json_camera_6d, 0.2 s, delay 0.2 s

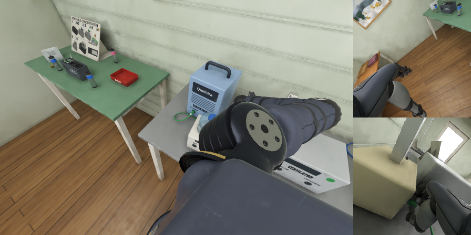R 462 73 769, 30 67 68, 76 26 -59, 2, tips 18 34 106, 19 58 108, 7 45 63, -10 42 56, -22 42 51. L -438 219 167, 0 64 77, 85 41 -34, 96, tips 15 12 123, 21 -106 124, 4 -106 125, -13 -107 122, -28 -104 102. Base. Head -58 50. Camera 666, 0 -64 -77
{"right": {"position": [0.462, 0.073, 0.769], "rotation": [0.575, -0.697, 0.430, 0.761, 0.262, -0.593], "gripper": 0.002, "thumb": [0.018, 0.034, 0.106], "index": [0.019, 0.058, 0.108], "middle": [0.007, 0.045, 0.063], "ring": [-0.010, 0.042, 0.056], "little": [-0.022, 0.042, 0.051]}, "left": {"position": [-0.438, 0.219, 0.167], "rotation": [0.531, -0.649, 0.545, 0.847, 0.406, -0.342], "gripper": 0.096, "thumb": [0.015, 0.012, 0.123], "index": [0.021, -0.106, 0.124], "middle": [0.004, -0.106, 0.125], "ring": [-0.013, -0.107, 0.122], "little": [-0.028, -0.104, 0.102]}, "base": [0.000, 0.000, 0.000], "head": [-1.011, 0.872]}

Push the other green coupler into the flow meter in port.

{"right": {"position": [0.465, 0.071, 0.771], "rotation": [0.575, -0.697, 0.429, 0.761, 0.262, -0.594], "gripper": 0.000, "thumb": [0.018, 0.044, 0.101], "index": [0.020, 0.048, 0.102], "middle": [0.007, 0.045, 0.063], "ring": [-0.010, 0.042, 0.056], "little": [-0.022, 0.042, 0.051]}, "left": {"position": [-0.438, 0.219, 0.167], "rotation": [0.531, -0.649, 0.545, 0.847, 0.406, -0.342], "gripper": 0.096, "thumb": [0.015, 0.012, 0.123], "index": [0.021, -0.106, 0.124], "middle": [0.004, -0.106, 0.125], "ring": [-0.013, -0.107, 0.122], "little": [-0.028, -0.104, 0.102]}, "base": [0.000, 0.000, 0.000], "head": [-1.008, 0.871]}
